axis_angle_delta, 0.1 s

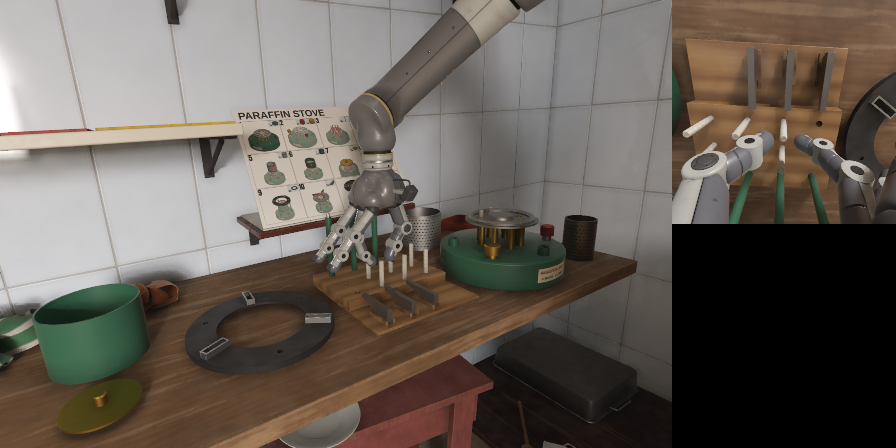R 627 308 96, 0 0 -100, -35 94 0, 23, tips 0 -24 176, 30 124 157, 0 22 178, -30 124 157. Base. Camera -77 487 355, 96 -12 -25, -14 -99 -6

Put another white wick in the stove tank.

position: 0.0 0.0 -0.5; thumb: 0.0 0.0 0.0; index: 0.0 0.0 0.0; middle: 0.0 0.0 0.0; ring: 0.0 0.0 0.0
base: 0.0 0.0 0.0
